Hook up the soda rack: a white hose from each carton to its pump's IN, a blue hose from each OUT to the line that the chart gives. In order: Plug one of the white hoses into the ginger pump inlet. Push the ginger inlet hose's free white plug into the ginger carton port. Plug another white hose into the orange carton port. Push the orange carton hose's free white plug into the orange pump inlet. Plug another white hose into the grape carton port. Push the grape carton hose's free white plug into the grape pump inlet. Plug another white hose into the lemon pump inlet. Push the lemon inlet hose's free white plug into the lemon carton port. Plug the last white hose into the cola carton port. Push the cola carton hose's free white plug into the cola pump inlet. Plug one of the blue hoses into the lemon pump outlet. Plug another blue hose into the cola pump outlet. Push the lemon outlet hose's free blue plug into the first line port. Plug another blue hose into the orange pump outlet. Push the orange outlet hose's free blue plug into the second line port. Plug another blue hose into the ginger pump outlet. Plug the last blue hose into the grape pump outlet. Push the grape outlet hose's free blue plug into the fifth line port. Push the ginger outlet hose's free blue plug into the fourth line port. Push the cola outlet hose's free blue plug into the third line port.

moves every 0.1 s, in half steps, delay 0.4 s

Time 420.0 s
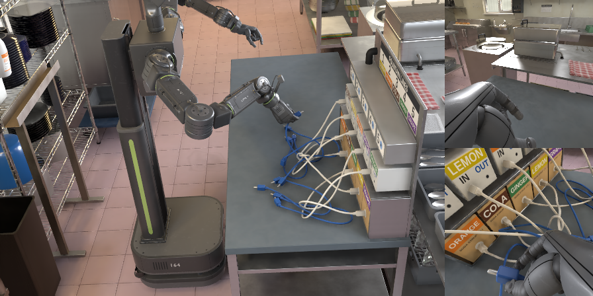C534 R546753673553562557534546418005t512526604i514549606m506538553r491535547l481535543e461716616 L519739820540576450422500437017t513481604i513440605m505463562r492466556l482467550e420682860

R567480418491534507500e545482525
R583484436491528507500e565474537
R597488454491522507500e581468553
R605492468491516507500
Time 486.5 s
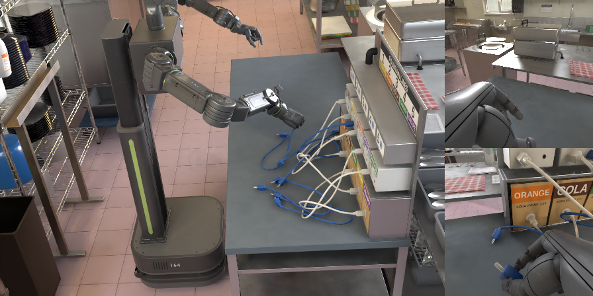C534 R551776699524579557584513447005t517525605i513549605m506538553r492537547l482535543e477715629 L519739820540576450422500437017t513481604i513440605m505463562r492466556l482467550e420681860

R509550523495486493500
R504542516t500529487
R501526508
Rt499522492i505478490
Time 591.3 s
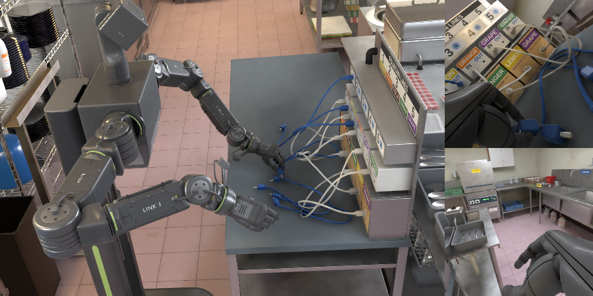C534 R509705483547571553575500433015t512520605i513559606m505536562r492533555l482532550e400676449 L527785636546588489421546540004t513473604i513450605m506463560r492466553l482467548e448711692

Lm500500498r500500498
hold
L498494502498496500500m500500498r500499498l500499499
L498486502494492499500
L496474501486486499500
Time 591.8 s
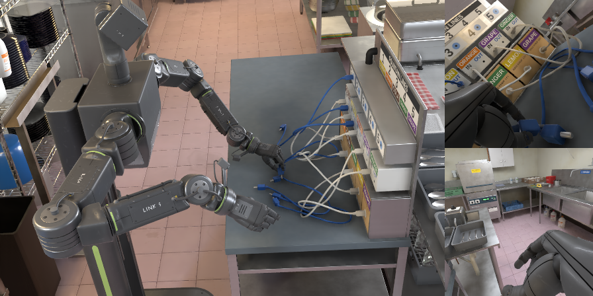C534 R509705483547571553575500433015t512520605i513559606m505536562r492533555l482532550e400676449 L527785636546588489421546540004t513473604i514450605m506463555r492466550l482466545e448711692

L496460501478480499500
L498452500473474500500e494486511
L502450498469470499500t504473488m500499499r499499499l500499499
L505452495469470499500
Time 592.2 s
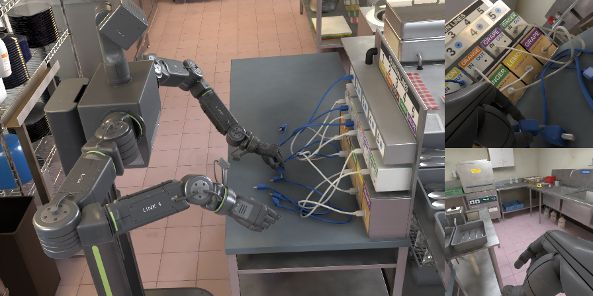C534 R509705483547571553575500433015t512520605i513559606m505536562r492533555l482532550e400676449 L527784636546588489420547537004t513473604i514450605m506463553r492466548l482465543e447711692

L510456490467470499500
L511460488467470499500
L513466487469468499500
L512468484469468499500
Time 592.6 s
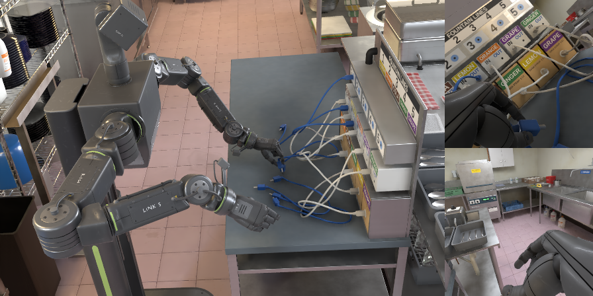C534 R509705483547571553575500433015t512520605i513559606m505536562r492533555l482532550e400677449 L527777636548586483416551518005t513473604i514450605m506462553r492465547l482465543e446709694

L512470482469468499500
L512470482469470499500
L514470483467470499500
L514470483469470499500e514516483
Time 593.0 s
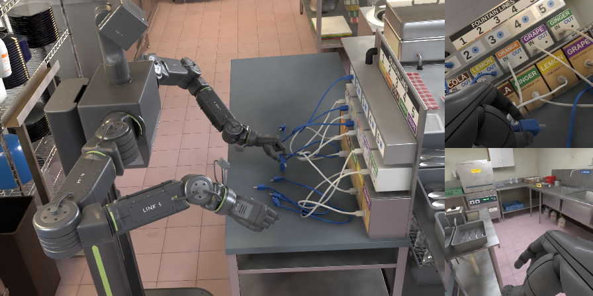C534 R509705483547571553575500433015t512520605i513559606m505536562r492533555l482532550e400677449 L529771634552582476415552495005t513474604i514450605m506462552r491465547l482464542e446709694

L513468480469468499500
L513468480469468499500
L513468480469468499500
L513470480467470499500
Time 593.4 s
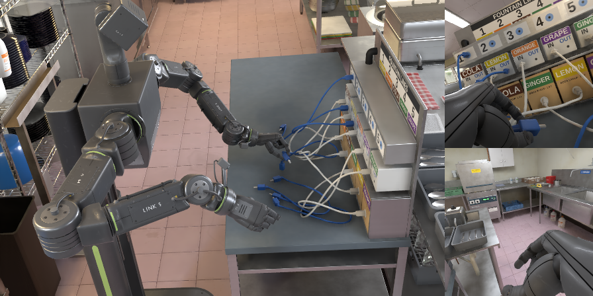C534 R509705483547571553575500433015t512520605i513559606m505536562r492533555l482532550e400677449 L532766631556578472418549472005t513474604i514450605m506462552r491465547l482464542e447712692

L513470478467470499500
L513470478469470499500
L511470478469468499500
L511470478469468499500
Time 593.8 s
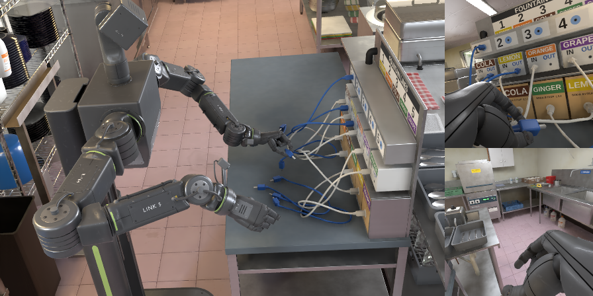C534 R509705483547571553575500433015t512520605i513559606m505536562r492533555l482532550e400676449 L534761627561573469424542450005t513473604i514450605m506462552r491465547l482464542e449715688

L515472479469468499500
L521474480469470499500e509544451
L529476482470470497500e505552442
L536480485467470499500e502556433
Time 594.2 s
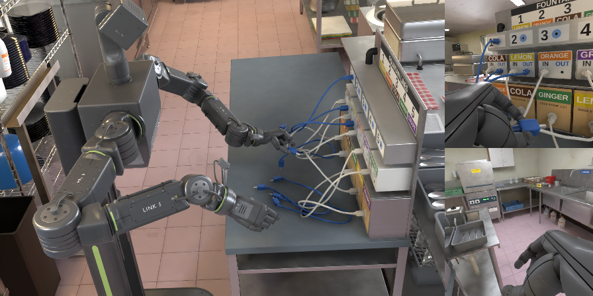C534 R509705483547571553575500433015t512520605i513559606m505536562r492533555l482532550e400676449 L537756624567567468434532432005t513473604i514450605m506462552r491465547l482464542e451720684

L543486489469468499500t505473488i505526487r500499500e506554426
L549490490469468499500e512552419
L555490492469468499500e515546413
L557490492469468499500e518540410
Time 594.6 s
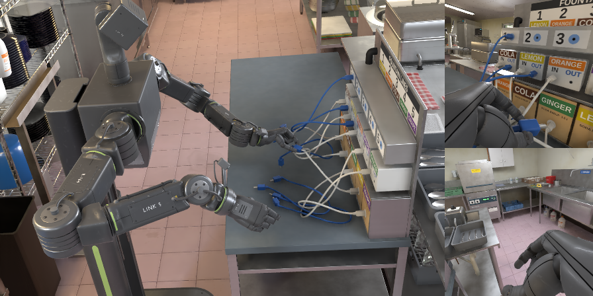C534 R509705483547571553575500433015t512520605i513559606m505536562r492533555l482532550e400676449 L541752620572561468447520417005t513473604i514450605m506462552r491465547l482464542e453726677

L559488494469468499500e521534406
L557486494470468497500e523526403
L557486492468468497500t501474489e526520399
L555486492469468499500
